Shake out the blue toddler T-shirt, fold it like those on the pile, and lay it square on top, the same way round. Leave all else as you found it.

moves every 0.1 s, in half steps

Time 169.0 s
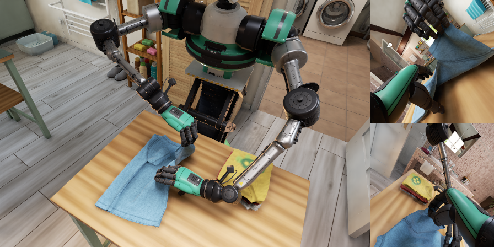C544 R511649385524596485581472449000t516545621i520558625m505555624r487552622l472553609e429598469 L498674356444581519570559459088t515505625i521402626m504402626r487401622l472401605e592604380

hold
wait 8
L491500511
L484500521
L481500525
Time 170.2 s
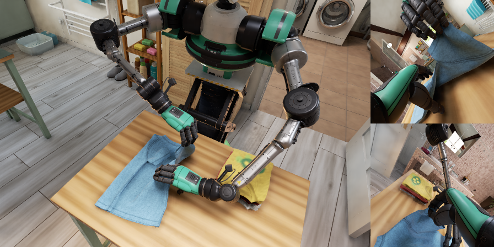C544 R511649385524596485581472449000t516545621i520558625m505555624r487552622l472553609e429598469 L496674358444581519570559459088t515505625i521402626m504402626r487401622l472401605e592604380

L483498522
L477500520
L473500519
L470500516
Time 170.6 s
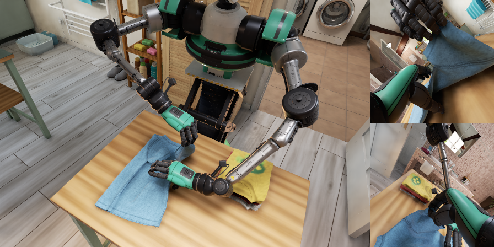C544 R511649385524596485581472449000t516545621i520558625m505555624r487552622l472553609e429598469 L491674362444581519570558459088t515505625i521402626m504402626r487401622l472401605e591605380

L471498515
L471498512
L471498512t500499500i500502500m500502500r500502500l500502501
L481500497497498500500t500498500i500501500m500500499r500505500l500504502
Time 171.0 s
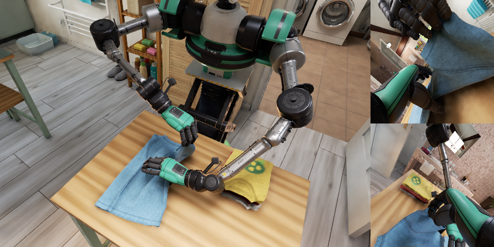C544 R511649385524596485581472449000t516545621i520558625m505555624r487552622l472553609e429598469 L485674365444581519570559459087t515505625i521402626m504402626r487402622l472401605e587605380

L490502484496494502500t500491502i500505501m501502500l500504502
L497504473493492502500t500498500i500504500m500503500
L498506475493490502500t500498499m500505500r500504500l500503501
L498506475494490500500t500502498i500502499m500505500r500503500
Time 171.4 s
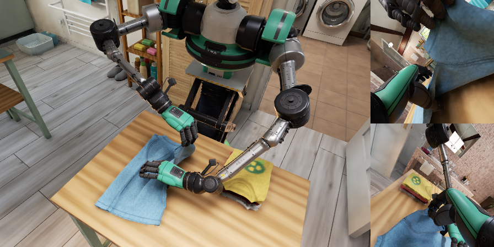C544 R511649385524596485581472449000t516545621i520558625m505555624r487552622l472553609e429598469 L484675360442581513571558460078t515500625i521407626m504405625r487407622l473406607e586606380

L498506472494490500500t500498499i500503500m500505500r500504500l500503501
L496504470494492500500t500497500i500504500m500505500r500503500l500503501
L497504473493492502500t499495500i500505500m500505500r500505500l500505501
L495504475493492502500t499496500m500505500l500504501
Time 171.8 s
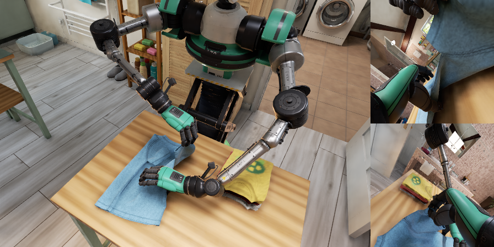C544 R511649385524596485581472449000t516545621i520558625m505555624r487552622l472553609e429598469 L483676354442581507574556462069t516496625i521411626m504412625r487411622l473410609e585607381

R500500500 L493504478494492500500t499496500i500504500m500503500
L493502486497494500500t500497500i500502500r500504500l500504500
Lt500489500i500506500m500503500r500505500l500505500
Lt501481498i500510499m500506499r500505500l500505500
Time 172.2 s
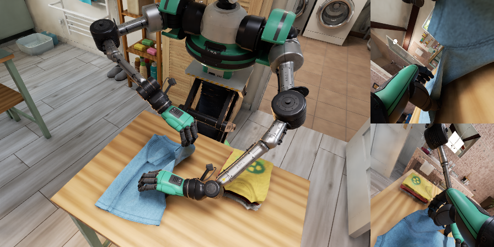C544 R511649385524596485581472449000t516545621i520558625m505555624r487552622l472553609e429598469 L482677351441581502575556464060t515491625i521415625m504415625r487416622l473416609e584608381

Lt500501500i500499500m500499500r500498500l500496500
Li500496500m500498500l500495500
hold
Lm500499500
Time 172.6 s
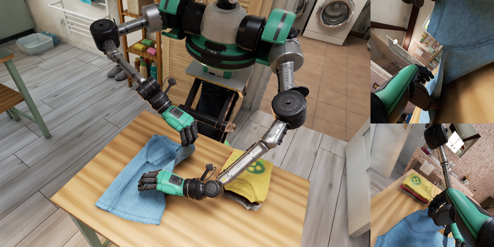C544 R511649385524596485581472449000t516545621i520558625m505555624r487552622l472553609e429598469 L482677351441581502575556464060t515490625i521415625m504415625r487415622l473412609e584608381

hold
hold
hold
hold
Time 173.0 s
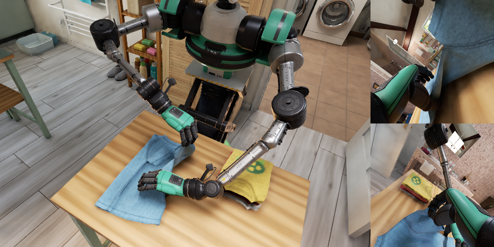C544 R511649385524596485581472449000t516545621i520558625m505555624r487552622l472553609e429598469 L482677351441581502575556464061t515491625i521415625m504415625r487415622l473412609e584608381

hold
hold
hold
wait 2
R500502500 L498500490496498499500t500498500i500502500m500501500r500504500l500505500
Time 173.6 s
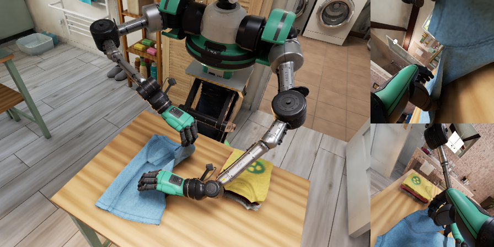C544 R511649385524596485581472449000t516545621i520558625m505555624r487552622l472553609e429598469 L482677351441581502575556464061t515491625i521415625m504415625r487415622l473412609e584608381

R501502498 L493500481490494496500t500493500i500504500m500502500r500506500l500506500
R501502498 L491498474488492495500t500498500i500501500m500501500r500503500l500503500
R500502497 L494498474488494495500t500491499i500505500m500503500r500504500l500503500
L495500472488494495500t500501500i500501500r500499500l500499500
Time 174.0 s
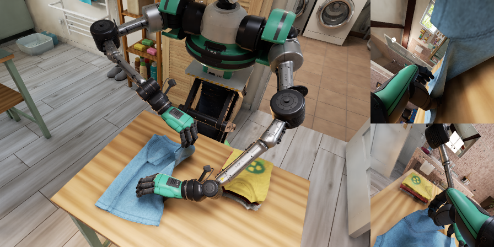C544 R511650384524596485581472449000t516545621i520558625m505555624r487552622l472553609e429599468 L481677345444582493578550463052t515485624i521419625m504417625r487420622l473418609e583607381

R501502498 L494500474487494494500t500496500i500503500m500502500r500503500l500504500
R501504498 L494500476487494494500t500502500m500503500r500499500l500499500
L495500475488492495500t500499500i500502500r500501500l500501500
R500504500 L495502475488492495500t500497500i500502500m500501500r500504500l500504500
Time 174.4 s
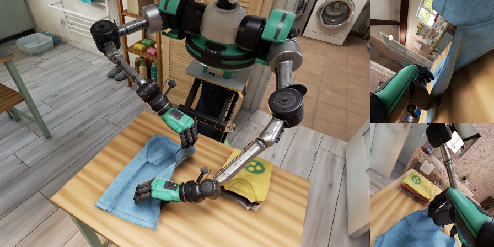C544 R511651384524596485581472449000t516545621i520558625m505555624r487552622l472553609e429599468 L480677340448584483582544463049t515485624i521421625m504420625r487420622l473419609e581606381

R500504500 L494500476488494495500t500491499i500504500m500502500r500505500
L495500485491496498500t500501500i500501500r500500499l500499500
Lt500503500r500498500l500497500
Lr500497500
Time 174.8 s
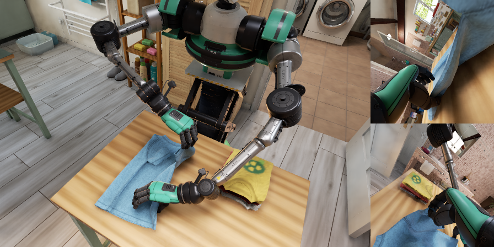C544 R511651384524596485581472449000t516545621i520558625m505555624r487552622l472553609e430599468 L479677337450583478584541463047t515484624i521423625m504422625r487422621l473419609e580606381

Lt500502500i500499500
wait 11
L504498498t500496500i500504500m500504500r500504500l500504500
L508500497t500494500i500503500m500502500r500506500l500506500e503492497
L511502496t500498500i500502500m500502500r500502500l500501500
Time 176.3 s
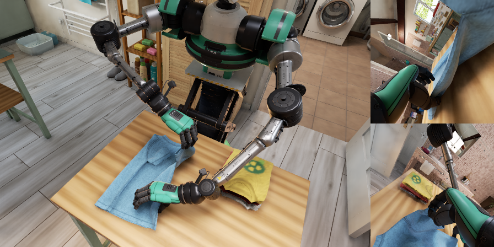C544 R511651384524596485581472449000t516545621i520558625m505555624r487552622l472553609e430599468 L480677336449583478584541463043t515482624i521424625m504424625r487424622l473423609e580605381

L511502496t500496500i500505500m500505500r500505500l500504500
L510500495t500496500r500505500l500505500
L508500494t500493500i500507500m500507500r500508500l500507500
L508500494t500489500i500505500m500505500l500507500
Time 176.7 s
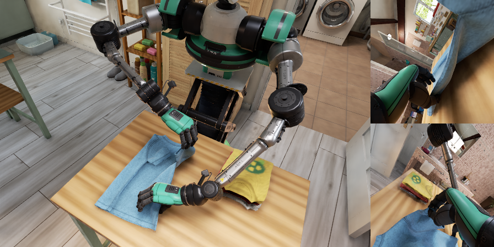C544 R511651384524596485581472449000t516545621i520558625m505555624r487552622l472553609e429599468 L482678335449583478584541463033t515477624i521430625m504429625r487430622l473428609e581605380

L510500495t500489500i500507500m500507500r500507500l500506500
L511500494t500490500i500510500m500510500l500505500
L510500495t500496498i500504499m500503499r500506500l500506500
L508500497t500499500i500502500m500501500r500502500l500502500
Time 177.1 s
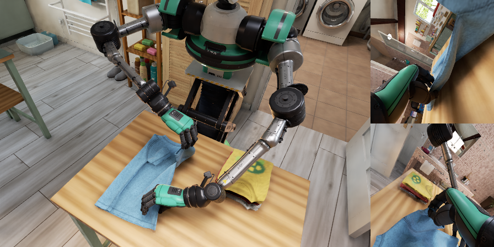C544 R511651384524596485581472449000t516545621i520558625m505555624r487552622l472553609e429600468 L484678334449583478584541463012t515466624i521439625m504439625r487437622l473435609e582605380

L507500498t500497500i500504500m500504500r500505500l500505500
L506500500t500499501i500503501m500504501r500505500l500505500
Lt500497500i500505500m500505500r500506500l500505500
Lt500496500i500506500m500506500r500506500l500506500
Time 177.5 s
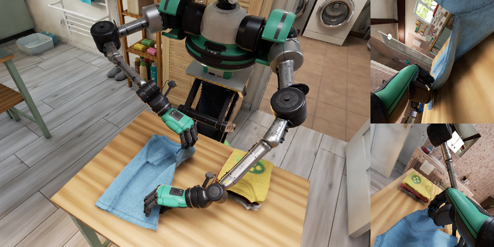C544 R511651384524596485581472449000t516545621i520558625m505555624r487552622l472553609e429600468 L485678334449583478584541463008t515464624i521442626m504441626r487443622l472441609e583605380

Li500506500m500506500r500506500l500506500
Lt500496500i500506500m500506500r500506500l500506500
Lt499496500i500507499m500506500r500506500l500506500
Lt500495500i500507498m500506500l500505500
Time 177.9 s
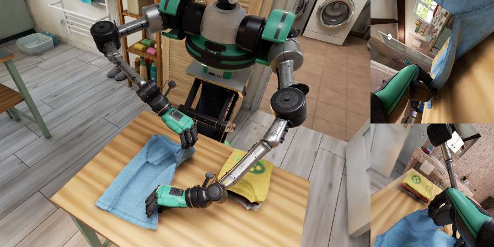C544 R511651384524596485581472449000t516545621i520558625m505555624r487552622l472553609e429600468 L485678334449583478584541463000t515462625i521447626m504448626r487450622l472448610e583605380

Lt500493499m500506499
Lt500492497i499506498m500503498
Lt501481493i498511496m501505497
Lt502473488i498517493m501507495
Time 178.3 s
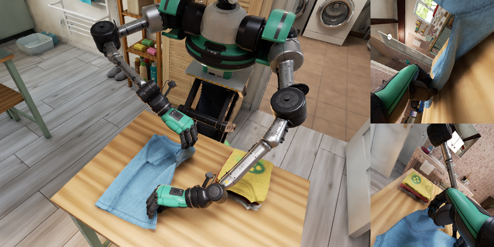C544 R511651384524596485581472449000t516545621i520558625m505555624r487552622l472553609e429600468 L485678334449583478584541463000t515462625i521448626m504451626r487452622l472451609e583605380

Lt503470487i498518492m501508496
L500498500500500497500
R495500503500498500500 L496498499494500492500
R486502507498494499500 L490496499486502483500
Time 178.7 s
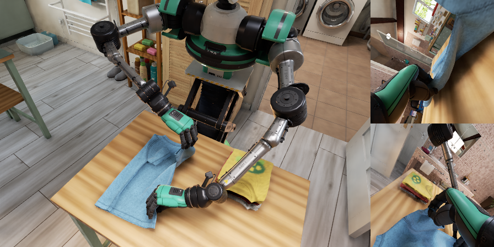C544 R511651384524596485582472450000t516545621i520558625m505555624r487552622l472553609e429600468 L485678334451584477584538463000t516460625i523448626m504451626r487452622l472451609e582604380

R482502508497492497500 L486494501483504477500
R482502508498494496500 L484492500481504476500
R481502507498494496500 L487494499480502477500
R482504508498494496500 L486494498480502477500
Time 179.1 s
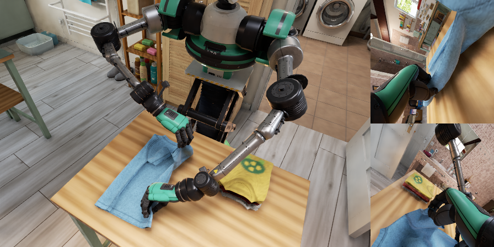C544 R507652386527595485583469454000t516545621i520558625m505555624r487552622l472553609e428603472 L482677333465587466588519457000t516460625i524448626m504451626r487453622l472451609e577596379

R481502510498492496500 L484494500481502476500
R481502510498492496500 L486494498481502476500
R479502509498494496500 L486494498481502476500
R482506508500494497500e498504511 L486494498481504476500e453468515
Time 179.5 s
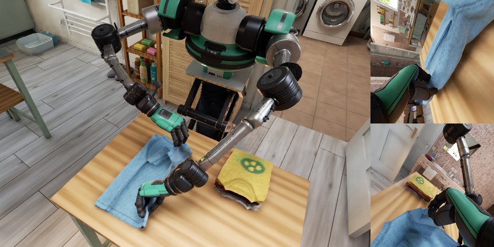C544 R504652388531594485585466459000t516545621i520558625m505555624r487552622l472553609e428605475 L480676332479587455589498454000t516460625i524448626m504451626r487453622l472451609e568588381

R480510511500492497500e497504513 L484494500481504479500e457476516
R477514514498492496500 L487498499483502480500e462482517
R474516515497492495500 L487500502484502481500e460484518
R473514513497490495500 L487498502485502484500e463486518
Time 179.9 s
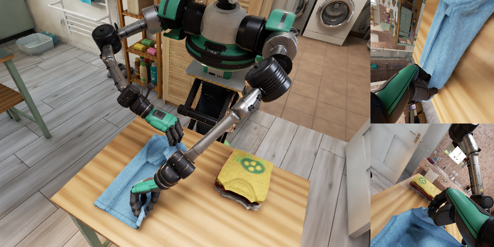C544 R499655390534593486586463464000t516545621i520558625m505555624r487552622l472553609e427607478 L478676332490583445586480454000t516460625i524448626m504451626r487453622l472451609e560584384

R473514513500490494500 L488500505485504484500e466490518
R473514513500492494500 L490502505486504483500e469496518
R475516513498492496500 L490502505484502481500e473500516
R477516512497492495500 L487500502484502481500e471506518
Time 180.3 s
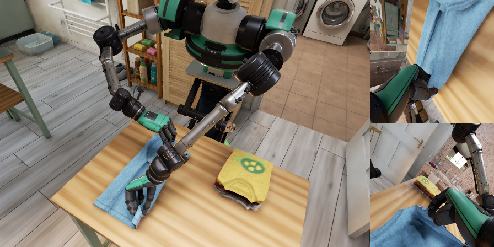C544 R493658393538591487586459470000t516545621i520558625m505555624r487552622l472553609e427610481 L476676332499578437582465455000t516460625i524448626m504451626r487453622l472451609e553583387

R478516513497490495500 L486502504485502484500e470510516
R477516514500490494500 L487502502485502484500e474512517
R481516510500492494500 L489504504488502484500e474516517
R485520505500492494500 L492504503489502485500e478516516
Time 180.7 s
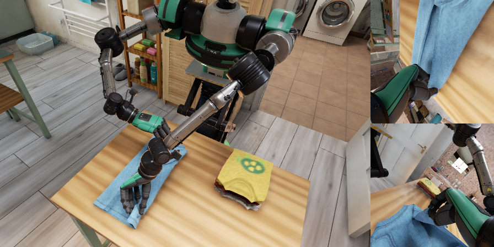C544 R489661395543590488586455476000t516545621i520558625m505555624r487552622l472553609e428612482 L473676332506571430576451458000t516460625i524448626m504451626r487453622l472451609e548585391

R486524504500492494500 L495506503491502486500e480516514
R488524505498492496500 L492506503491502486500
R488522508498492496500 L492508503491502486500
R488520508500492494500 L492506503489502488500
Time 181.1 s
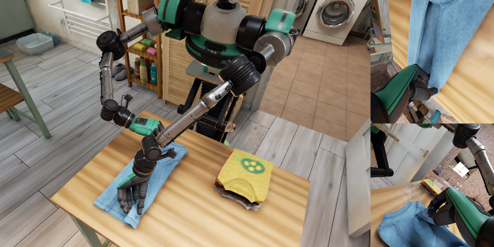C544 R486666396547588490586452481000t516545621i520558625m505555624r487552622l472553609e429615481 L472677333512565425570441460000t516460625i524448626m504451626r487453622l472451609e543589394

R488524508500492494500 L493506505489500488500
R489524506500492494500 L495504503491500486500
R486524507498492496500 L493506505492502488500
R486524507498492496500 L493504502492502488500
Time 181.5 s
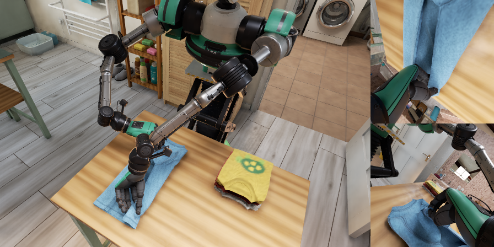C544 R484671398551586492585448487000t516545621i520558625m505555624r487552622l472553609e431618480 L471678333517559421564433464000t516459625i524448626m504451626r487453622l472451609e540594399

R490516505 L496502502494500492500
hold
R500500500500500500500
hold
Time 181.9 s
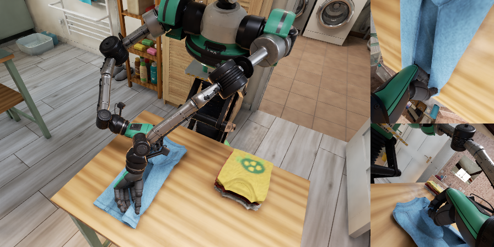C544 R483673398552585493584447489000t516545621i520558625m505555624r487552622l472553609e432619479 L470678334519556419562429466000t516459625i524448626m504451626r487453622l472451609e538596401

hold
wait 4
R497504503500500494500 L499500502497500497500
R495510503499500492500 L497502503497500495500
R493512505498500490500 L496504505497500492500
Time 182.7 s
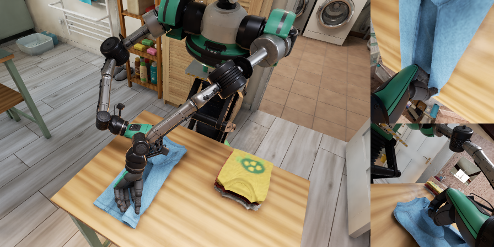C544 R482674399555583493582445489000t516545621i520558625m505555624r487552622l472553609e433620479 L470679334520555419560428467000t516459625i524448626m504451626r487453622l472451609e537598402

R495512503498500490500 L497504503497500492500
R493512505498500490500 L496504505495502493500
R495512503499500492500 L499502504495500493500
R496508502500500494500
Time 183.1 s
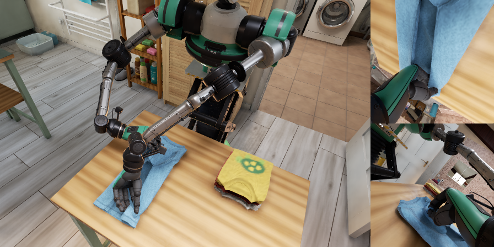C544 R481676399560579492579439489000t516545621i520558625m505555624r487552622l472553609e435623479 L469679334523551417556424468000t516459625i524448626m504451626r487453622l472451609e535604407

L502500501498500499500
R502500501
L501500498
hold
